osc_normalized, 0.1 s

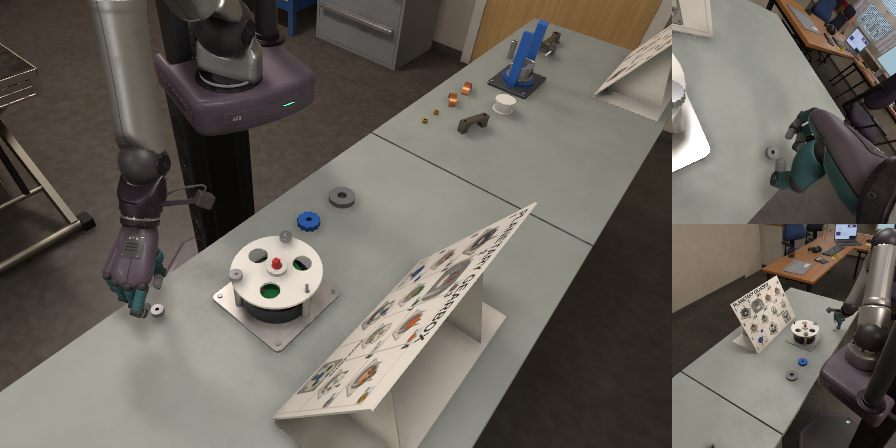R 388 -313 822, 0 0 -100, 76 -65 0, 19, tips 17 23 106, 17 70 108, 6 43 74, -10 40 66, -21 39 60. Base. Camera 941 -363 1518, -56 43 -71, 56 83 7

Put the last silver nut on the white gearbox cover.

[0.000, 0.001, -0.021, 0.000, 0.000, 0.000, 0.61, 0.000, 0.000, 0.000, 0.000, 0.000, 0.000, 0.000, 0.000, 0.000, 0.000, 0.000, 0.000, 0.000, 0.000, 0.000, 0.000, 0.000, 0.000]
